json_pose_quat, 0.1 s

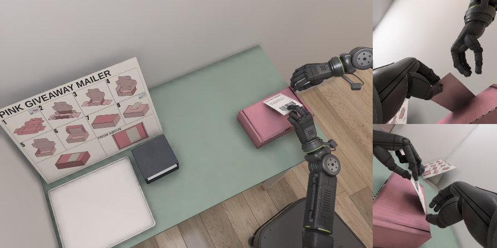R 543 -107 896, 19 38 -90, 40 81 43, 13, tips 12 27 104, 18 52 105, 3 52 106, -11 52 102, -24 54 92. L 495 -26 905, 93 -11 -36, -36 4 -93, 0, tips 14 -35 104, 20 -43 105, 7 -43 104, -9 -36 47, -18 -35 43. Base. Camera 333 494 1738, 34 -23 -91, -57 -82 0
{"right": {"position": [0.543, -0.107, 0.896], "rotation": [0.050, 0.223, 0.950, 0.213], "gripper": 0.013, "thumb": [0.012, 0.027, 0.104], "index": [0.018, 0.052, 0.105], "middle": [0.003, 0.052, 0.106], "ring": [-0.011, 0.052, 0.102], "little": [-0.024, 0.054, 0.092]}, "left": {"position": [0.495, -0.026, 0.905], "rotation": [0.376, -0.547, 0.617, -0.423], "gripper": 0.000, "thumb": [0.014, -0.035, 0.104], "index": [0.020, -0.043, 0.105], "middle": [0.007, -0.043, 0.104], "ring": [-0.009, -0.036, 0.047], "little": [-0.018, -0.035, 0.043]}, "base": [0.000, 0.000, 0.000]}

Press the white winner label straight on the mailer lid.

{"right": {"position": [0.544, -0.092, 0.889], "rotation": [0.051, 0.223, 0.950, 0.212], "thumb": [0.013, 0.026, 0.105], "little": [-0.023, 0.054, 0.092]}, "left": {"position": [0.489, -0.026, 0.896], "rotation": [0.377, -0.547, 0.617, -0.423], "thumb": [0.018, -0.054, 0.094], "index": [0.017, -0.033, 0.100], "middle": [0.004, -0.033, 0.099]}}
